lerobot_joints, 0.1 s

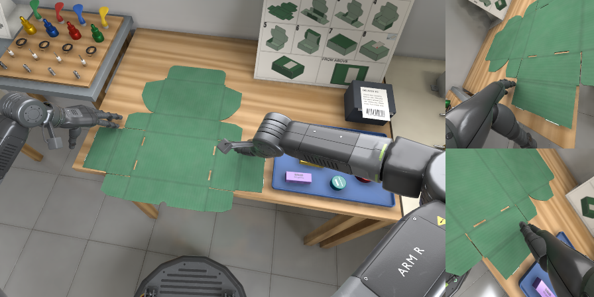R joints 106 49 -125 109 79 -56 53, 425 -220 836, -41 -8 -91, 89 18 -42, 30, tips 56 104 74, 27 144 97, 4 153 102, -18 145 97, -39 121 88. L joints 42 41 -31 88 59 -78 -28, 530 280 816, -3 19 -98, -65 74 17, 96, tips 15 12 123, 24 -128 112, 4 -151 105, -14 -123 115, -32 -111 97. Torso joints 272. Base. Camera 134 -151 1528, 46 3 -89, 4 -100 -1
{"right_j1.pos": 106.3, "right_j2.pos": 48.6, "right_j3.pos": -124.6, "right_j4.pos": 109.4, "right_j5.pos": 79.1, "right_j6.pos": -55.8, "right_j7.pos": 52.7, "right_grip.pos": 31, "right_thumb_x.pos": 55.6, "right_thumb_y.pos": 103.6, "right_thumb_z.pos": 74.4, "right_index_x.pos": 26.9, "right_index_y.pos": 143.7, "right_index_z.pos": 97.0, "right_middle_x.pos": 4.2, "right_middle_y.pos": 153.5, "right_middle_z.pos": 102.3, "right_ring_x.pos": -17.9, "right_ring_y.pos": 144.7, "right_ring_z.pos": 97.5, "right_little_x.pos": -39.5, "right_little_y.pos": 120.8, "right_little_z.pos": 88.0, "left_j1.pos": 42.0, "left_j2.pos": 40.8, "left_j3.pos": -31.2, "left_j4.pos": 88.4, "left_j5.pos": 59.3, "left_j6.pos": -77.8, "left_j7.pos": -28.4, "left_grip.pos": 100, "left_thumb_x.pos": 15.2, "left_thumb_y.pos": 12.4, "left_thumb_z.pos": 122.9, "left_index_x.pos": 23.7, "left_index_y.pos": -127.8, "left_index_z.pos": 112.4, "left_middle_x.pos": 4.5, "left_middle_y.pos": -150.9, "left_middle_z.pos": 104.8, "left_ring_x.pos": -13.7, "left_ring_y.pos": -122.7, "left_ring_z.pos": 115.4, "left_little_x.pos": -31.6, "left_little_y.pos": -111.4, "left_little_z.pos": 97.5, "t1.pos": 271.8, "forward.pos": 0.0, "left.pos": 0.0, "turn_left.pos": 0.0}

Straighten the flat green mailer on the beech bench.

{"right_j1.pos": 106.5, "right_j2.pos": 49.7, "right_j3.pos": -125.0, "right_j4.pos": 113.2, "right_j5.pos": 76.9, "right_j6.pos": -56.7, "right_j7.pos": 56.4, "right_grip.pos": 31, "right_thumb_x.pos": 56.0, "right_thumb_y.pos": 104.1, "right_thumb_z.pos": 73.8, "right_index_x.pos": 26.9, "right_index_y.pos": 143.7, "right_index_z.pos": 97.0, "right_middle_x.pos": 5.2, "right_middle_y.pos": 153.6, "right_middle_z.pos": 102.1, "right_ring_x.pos": -18.0, "right_ring_y.pos": 144.8, "right_ring_z.pos": 97.4, "right_little_x.pos": -40.2, "right_little_y.pos": 122.3, "right_little_z.pos": 85.6, "left_j1.pos": 40.3, "left_j2.pos": 42.3, "left_j3.pos": -30.6, "left_j4.pos": 91.1, "left_j5.pos": 60.1, "left_j6.pos": -77.9, "left_j7.pos": -28.0, "left_grip.pos": 100, "left_thumb_x.pos": 15.0, "left_thumb_y.pos": 12.0, "left_thumb_z.pos": 123.1, "left_index_x.pos": 21.2, "left_index_y.pos": -117.5, "left_index_z.pos": 118.6, "left_middle_x.pos": 4.5, "left_middle_y.pos": -151.0, "left_middle_z.pos": 104.6, "left_ring_x.pos": -13.7, "left_ring_y.pos": -122.6, "left_ring_z.pos": 115.4, "left_little_x.pos": -31.6, "left_little_y.pos": -111.5, "left_little_z.pos": 97.5, "t1.pos": 271.8, "forward.pos": 0.1, "left.pos": -0.1, "turn_left.pos": 0.0}
